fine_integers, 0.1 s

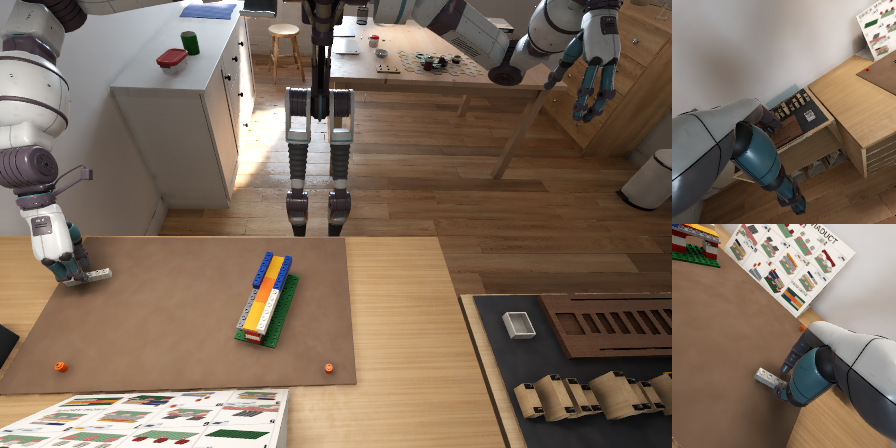R 663 -592 55, 0 0 -100, 96 27 0, 8, tips 21 38 154, 23 78 155, 8 54 93. L 455 544 412, 0 0 -100, -100 0 0, 119, tips 21 13 152, 30 -130 154, 6 -130 154. Base. Camera 1140 -51 748, -66 9 -74, 6 100 6
66326,-59188,5501,19026,24980,27,792,2123,3777,15364,2329,7811,15524,849,5406,9310,45453,54438,41230,22202,-22223,19,11900,2136,1349,15194,2989,-12961,15359,574,-13013,15447,0,0,0

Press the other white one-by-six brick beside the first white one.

66341,-59157,5511,19018,24978,26,800,2125,3741,15363,2319,7808,15520,846,5416,9278,45454,54432,41226,22202,-22223,17,11900,2137,1349,15194,2989,-12961,15359,574,-13013,15447,9,-3,0
